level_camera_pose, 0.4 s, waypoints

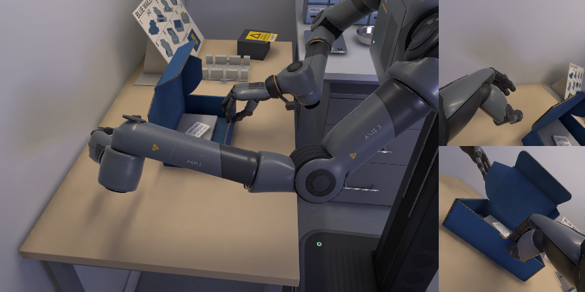R 20 632 908, -43 90 4, -90 -43 10, 0, tips 16 41 122, 24 54 125, 6 54 124, -13 54 122. L -238 544 710, 25 50 83, 95 2 -30, 47, tips 17 -15 123, 26 -78 125, 6 -79 125, -15 -79 121. Base. Camera 699, -2 63 78, 100 3 0
R505658477457590504410457510000t500500500i500500500m500500500r500500500 L441636427525550583595502470047t500500500i500500500m500500500r500500500 B500500500

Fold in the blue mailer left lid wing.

R505662477457590504411456510000t505529485i498480490m500492495r501493497 L440636428524550583595502470047i500501500
